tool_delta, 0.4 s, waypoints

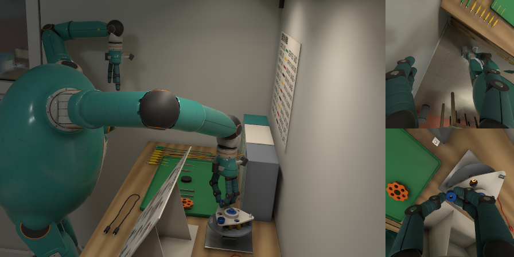R 129 591 1120, 0 100 -1, 59 -1 -81, 12, tips 0 -15 145, 12 15 146, -12 14 146. L -315 393 1761, 0 100 0, 34 0 -94, 126, tips 0 75 145, 12 -74 147, -12 -74 147. Base. Camera 691, 2 31 95, 100 -7 0

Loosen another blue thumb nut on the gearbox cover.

R500500500500500527499t500499500i500501500m500501500 L500500500 B500500500
